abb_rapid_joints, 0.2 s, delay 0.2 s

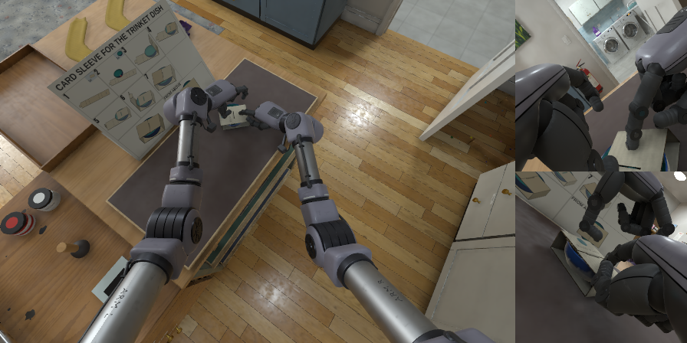R joints 31 -9 66 44 -53 -59, 672 -39 22, 32 35 -88, 60 65 48, 0, tips 33 78 94, 26 109 122, 5 40 64, -11 38 59, -27 36 54. L joints 43 -11 56 38 -56 -54, 717 21 79, 27 -32 -91, -60 68 -42, 33, tips 15 -13 111, 24 -80 112, 5 -43 74, -11 -40 66, -27 -38 60. Torso joints 480. Base. Camera 216 -5 727, 36 -3 -93, -9 -100 0
T_ROB_R: MoveAbsJ [30.7,-8.8,66.0,44.3,-52.9,-59.2], vmax, fine, tool0;
T_ROB_R: g_MoveTo 0.0;
T_ROB_R: Set_thumb [32.9,78.0,94.4];
T_ROB_R: Set_index [26.4,109.2,121.8];
T_ROB_R: Set_middle [5.0,40.2,64.0];
T_ROB_R: Set_ring [-11.2,37.8,59.0];
T_ROB_R: Set_little [-26.9,36.4,54.2];
T_ROB_L: MoveAbsJ [42.9,-10.8,56.3,38.4,-56.1,-53.9], vmax, fine, tool0;
T_ROB_L: g_MoveTo 33.3;
T_ROB_L: Set_thumb [15.1,-13.2,111.0];
T_ROB_L: Set_index [23.8,-79.7,112.5];
T_ROB_L: Set_middle [5.0,-43.3,74.4];
T_ROB_L: Set_ring [-11.3,-39.9,66.2];
T_ROB_L: Set_little [-27.0,-37.5,60.0];
Set_torso [479.5];
Set_base [0.0,0.0,0.0];

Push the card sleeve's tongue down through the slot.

T_ROB_R: MoveAbsJ [30.0,-9.0,67.1,43.0,-53.0,-58.3], vmax, fine, tool0;
T_ROB_R: Set_thumb [32.9,78.4,94.5];
T_ROB_R: Set_index [26.4,104.5,123.3];
T_ROB_R: Set_middle [5.0,40.7,63.8];
T_ROB_R: Set_ring [-11.5,37.4,59.6];
T_ROB_R: Set_little [-26.6,36.5,54.1];
T_ROB_L: MoveAbsJ [42.6,-10.8,56.9,37.4,-56.5,-51.3], vmax, fine, tool0;
T_ROB_L: g_MoveTo 36.4;
T_ROB_L: Set_thumb [15.1,-9.7,115.5];
T_ROB_L: Set_index [23.8,-82.7,117.0];
T_ROB_L: Set_middle [5.0,-43.2,73.8];
T_ROB_L: Set_ring [-11.4,-39.8,65.7];
T_ROB_L: Set_little [-27.1,-37.7,59.7];
